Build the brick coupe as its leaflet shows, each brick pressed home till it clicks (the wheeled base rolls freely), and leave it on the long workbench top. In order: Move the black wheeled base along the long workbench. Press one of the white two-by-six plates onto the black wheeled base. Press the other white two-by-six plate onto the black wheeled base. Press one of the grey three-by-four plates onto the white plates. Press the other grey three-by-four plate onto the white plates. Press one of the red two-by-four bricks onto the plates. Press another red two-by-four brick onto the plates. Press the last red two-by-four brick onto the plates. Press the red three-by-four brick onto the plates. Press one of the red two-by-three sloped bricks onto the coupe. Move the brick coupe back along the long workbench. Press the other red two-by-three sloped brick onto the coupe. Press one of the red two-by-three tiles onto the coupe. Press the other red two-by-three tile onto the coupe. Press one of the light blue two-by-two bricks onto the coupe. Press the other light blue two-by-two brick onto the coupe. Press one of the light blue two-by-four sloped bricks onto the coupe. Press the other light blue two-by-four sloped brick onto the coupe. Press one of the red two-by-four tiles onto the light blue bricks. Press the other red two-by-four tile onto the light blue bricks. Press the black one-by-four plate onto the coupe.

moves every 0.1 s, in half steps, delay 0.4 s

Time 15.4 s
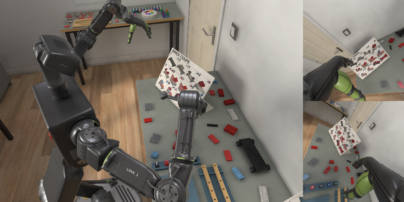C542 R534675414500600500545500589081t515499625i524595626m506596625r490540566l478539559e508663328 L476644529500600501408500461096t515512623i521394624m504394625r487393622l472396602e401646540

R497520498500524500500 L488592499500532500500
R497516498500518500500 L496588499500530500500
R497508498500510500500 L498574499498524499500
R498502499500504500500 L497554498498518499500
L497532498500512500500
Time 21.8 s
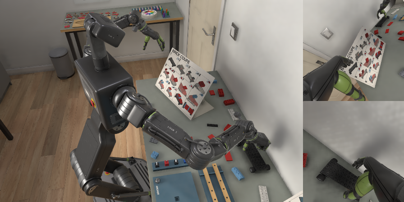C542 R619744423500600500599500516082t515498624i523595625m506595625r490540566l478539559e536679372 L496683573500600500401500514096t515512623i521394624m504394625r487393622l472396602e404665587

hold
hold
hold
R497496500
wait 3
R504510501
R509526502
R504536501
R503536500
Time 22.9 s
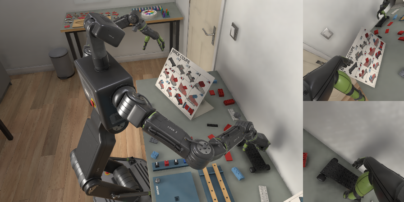C542 R619745423500600500599500516082t515498624i523595625m506595625r490540566l478539559e536680372 L496683573500600500401500514096t515512623i521394624m504394625r487393622l472396602e404665587

R500532500
R497526500
R497512500
hold
hold
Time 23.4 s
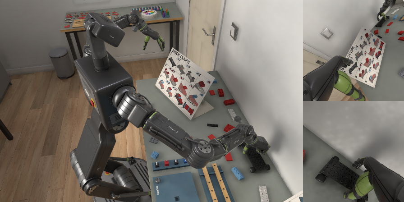C542 R621752423500600500599500516082t515498624i523595625m506595625r490540566l478539559e537683375 L496683573500600500401500514096t515512623i521394624m504394625r487393622l472396602e404665587

Rt500505500i500495500m500495500
hold
Rt500505500i500495500m500495500
Rt500505500i500495500m501495500
Rt500505500i500495500m501495500
Rt500505500i500495500m500495500
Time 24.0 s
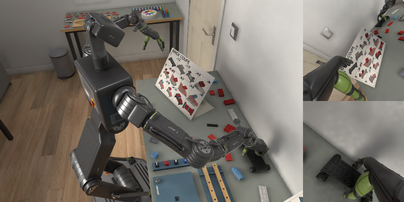C542 R621756423500600500599500516079t515499624i523594625m506594625r490540566l478539559e537685376 L496683573500600500401500514096t515512623i521394624m504394625r487393622l472396602e403665587

Rt500504500i500495500m500495500
Rt500504500i500495500m500495500
Rt500508500i500497500
Rt501527497i499489499m499489498r500500497l501500498
Rt503543489i499480497m499481495
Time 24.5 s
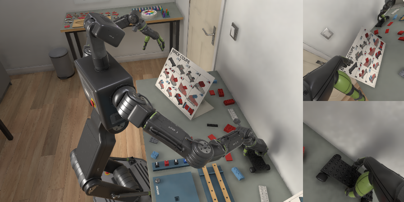C542 R621756423500600500599500516063t515507624i523585625m507586625r490540566l478539559e537685376 L496683573500600500401500514096t515512623i521394624m504394625r487393622l472396602e403665587

Rt504547486i498477496m499478493r500500497l501501497
Rt504547485i498474495m500475493r500500497
Rr500500497l500500498
Rr500500497l500500498
Rr500500497l500500498
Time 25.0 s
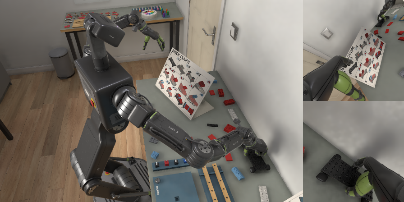C542 R621756423500600500599500516057t515511624i523583625m506583625r490540564l479539558e537685376 L496683573500600500401500514096t515512623i521394624m504394625r487393622l472396602e403665587

hold
R497494500t504547485r500501498l500501498
R497474500
R495450504501498498500
R475436516500494500500r499501498l500501498
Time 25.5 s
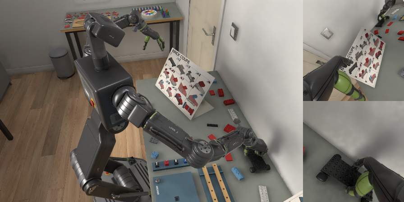C542 R621756423500600500599500516057t515511625i523583625m507583625r490540560l479540554e537685376 L496683573500600500401500514096t515512623i521394624m504394625r487393622l472396602e403665587

R451434528500492500500
R434446540500490500500
R421462548500488500500r500502499
R413476555499488502500
R409484557499490502500
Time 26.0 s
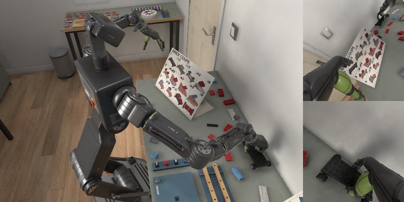C542 R619748425500600500598500518057t515511625i524583625m507583625r490541557l478541552e537681373 L496683573500600500401500514096t515512623i521394624m504394625r487393622l472396602e403665587

R411490558500490500500
R411494558502488501500e502502504
R411498558500488503500
R412498556499490502500
R411500558499490502500
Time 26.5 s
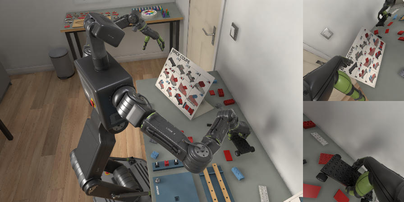C542 R598738438500600500596500527057t515511625i524583625m507583625r490543555l478542551e533678367 L496683573500600500401500514096t515512623i521394624m504394625r487393622l472396602e404665587

R411496561502488501500
R410496562502488501500
R410496560500488500500e516532545
R410496560500490500500
R410496560500490500500
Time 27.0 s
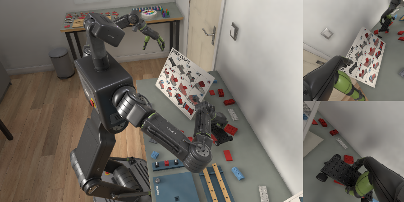C542 R574738454500600500593500537057t515511625i524583625m507583625r490543555l478542551e534681370 L496683573500600500401500514096t515512623i521394624m504394625r487393622l472396602e404665587

R411500558499488502500
R412502556499488502500
R413504555500490500500e504542578
R413508552500490500500e498540582
R413514552500488500500e490544583
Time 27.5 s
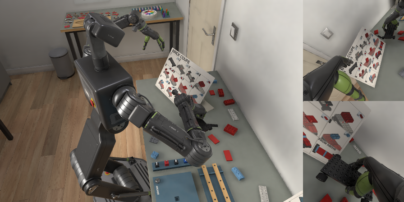C542 R549737471500600500589500546057t515511625i524583625m507583625r490543555l478542551e538692383 L496683573500600500401500514096t515512623i521394624m504394625r487393622l472396602e404665587

R414522550500488503500e482544577
R427538543500490503500
R443552532500490500500
R468554516
R488544503
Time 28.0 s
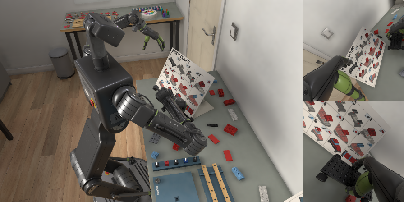C542 R525740487500600500583500555057t515511625i524583625m507583625r490543555l478542551e538704405 L496683573500600500401500514096t515512623i521394624m504394625r487393622l472396602e404665587

R497526498502498501500
Rt505547485m498475493
hold
hold
hold
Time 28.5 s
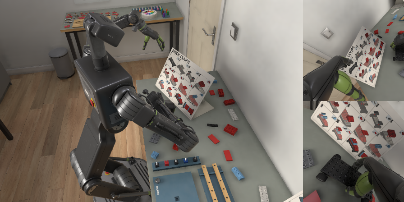C542 R512752495499600499579501561057t515511625i524583625m507583625r490543555l478542551e531713413 L495683573500600500401500514096t515512623i521394624m504394625r487393622l472396602e404665587

hold
R502498497
hold
hold
hold
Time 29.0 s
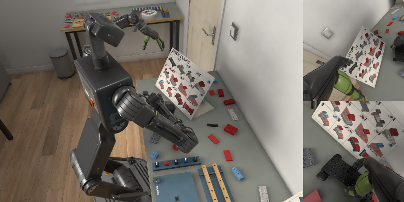C542 R512754494499600499579501561057t516511625i523583625m505583625r490543555l478542551e531713412 L495683573500600500401500514096t515512623i521394624m504394625r487393622l472396602e404665587

R498500499
R498504499
R498506499
R500506497
R501504498t503547484m500476493
R501504498
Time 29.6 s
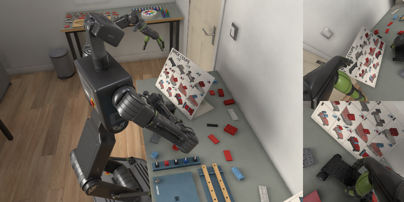C542 R513754495499600499579501561057t516511625i523583625m505583625r490543555l478542551e531713412 L496683573500600500401500514096t515512623i521394624m504394625r487393622l472396602e404665587

R500504497
R500498497
hold
Rt502547485
hold
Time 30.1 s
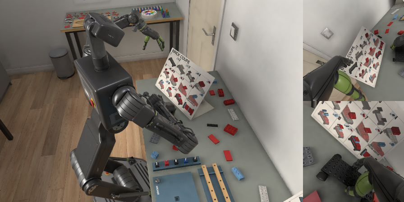C542 R513756495499600500579501561057t516511624i523583625m506583625r490543555l478542551e531713412 L495683573500600500401500514096t515512623i521394624m504394625r487393622l472396602e404665587

hold
hold
Rt502543489i499477497m500478495
Rt500520497i500490499m500490498
R500498497t500499500i500501500m500501500
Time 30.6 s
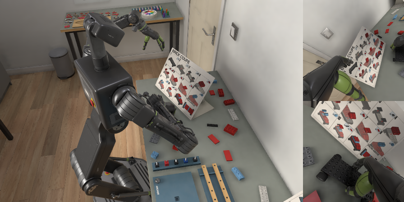C542 R513756495499600500579501561057t515511624i523583625m506583625r490543555l478542551e531713412 L496683573500600500401500514096t515512623i521394624m504394625r487393622l472396602e404665587

R500498497500500500500t500498500i500503500m500502500
Rt500496500i499504500m500504500
Rt500487499i500513500m500512500r500499502l500499501
Rt500485499i500514500m500516500r500498506l501498505
Rt500491500i501506500m500508500r500499504l500498504
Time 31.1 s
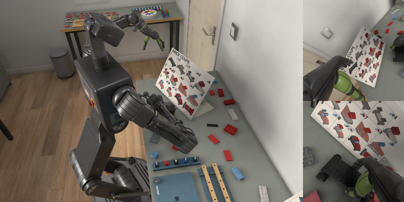C542 R513756495499600500579501561060t515509624i523584625m506584625r490543555l478542551e531713412 L496683573500600500401500514096t515512623i521394624m504394625r487393622l472396602e404665587

Rt500499501m500501500r500499507l500500504
Rr500499505l500499504
Rt500503500r500499504l501499504
Rr500500502
Rr500500501
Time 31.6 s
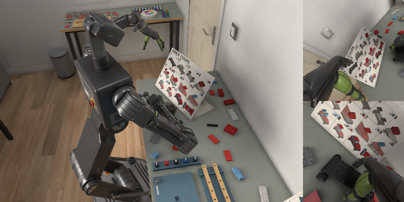C542 R513756495499600499579501561089t515494624i524597626m506598625r490541560l478540555e531713412 L495683573500600500401500514096t515512623i521394624m504394625r487393622l472396602e404665587

R500488497l500500501
R500474497
R500462497
R500454497
R500464497
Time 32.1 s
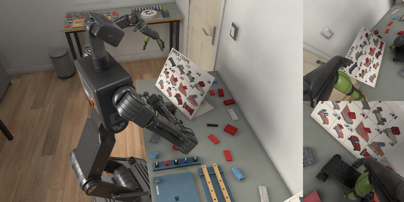C542 R513756495499600499579501561084t515497624i524596626m506597626r490540566l479539559e531713412 L495683573500600500401500514096t515512623i521394624m504394625r487393622l472396602e404665587

hold
hold
R500498497
hold
R500498497
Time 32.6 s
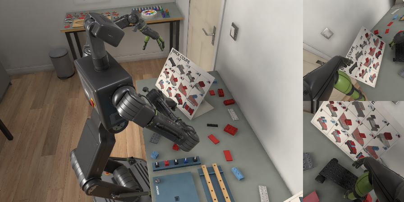C542 R513747494499600500579501561084t515497624i524596626m506597626r490540566l478539560e532712414 L496683573500600500401500514096t515512623i521394624m504394625r487393622l472396602e404665587

Rt500498500i498502500m499491499
Rt500495500i496506500m498471490
Rt500493499i493508498m499454469
Rt500493499i493506498m501460456
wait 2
Rm500498493
Rm500500495
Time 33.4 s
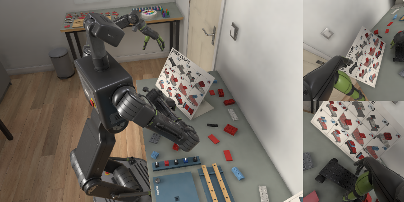C542 R513747494499600499579501561072t515491624i518602625m505555603r490540566l478539560e532712414 L496683573500600500401500514096t515512623i521394624m504394625r487393622l472396602e404665587

R501490498t500508502i500493502
R504468498t500511502i500489502
R511444498t500513501i500487501e519478514
R527426498t500510497i500489495e529466515
R546416499t500508493i500490490e534458508
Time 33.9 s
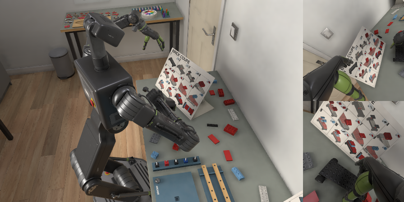C542 R513747494499600499579501561071t515488623i515605624m506543575r490540566l478539560e532712414 L496683573500600500401500514096t515512623i521394624m504394625r487393622l472396602e404665587

R566418500t500510487i501488483
R582428502t500510485i501490487
R590440503t501512489i501490493
R595448504502504501500t501512494i501490498
R599456502504512501500t502510498i501495500
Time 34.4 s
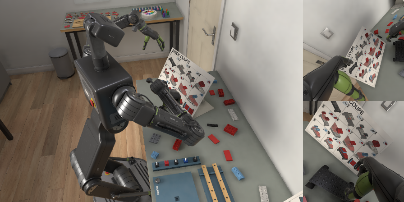C542 R521729495499600500579501561041t515507620i515584618m506544575r490540566l478539560e538705416 L495683573500600500401500514096t515512623i521394624m504394625r487393622l472396602e404665587

R602460502508516503500t501509499i500495500
R603462503508518503500t500499500i500499500e514466491
R603462503508518503500t499501498i501492497m500500498r500500498l500500498
R602464502509518502500t501500500i500497500m500500499r500500501l501500500
R598464499509518502500t501503501m500500501r500500501
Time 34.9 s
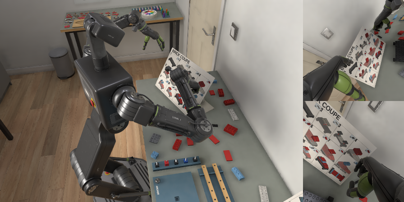C542 R547715496498600501582501557017t517525607i517569608m506544575r490540566l478539560e545694412 L496683573500600500401500514096t515512623i521394624m504394625r487393622l472396602e404665587

R598464499509518502500t500504499i500497499m500500501r500500501
R603466500509518502500t499500500i500501500
R604470499509520502500t500499500
R606480500509520502500t500500501
R604500501510518500500
